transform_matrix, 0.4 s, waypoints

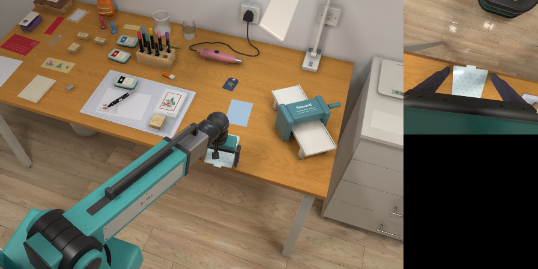R 643 -180 764, 13 2 -99, -9 100 1, 127. Camera -168 -435 2036, 56 22 -80, 35 -94 -2
matrix: -0.987 -0.093 0.127 0.643 -0.091 0.996 0.018 -0.180 -0.128 0.006 -0.992 0.764; gripper: 0.127

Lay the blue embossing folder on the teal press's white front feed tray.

matrix: -0.988 -0.091 0.122 0.643 -0.090 0.996 0.014 -0.182 -0.123 0.003 -0.992 0.753
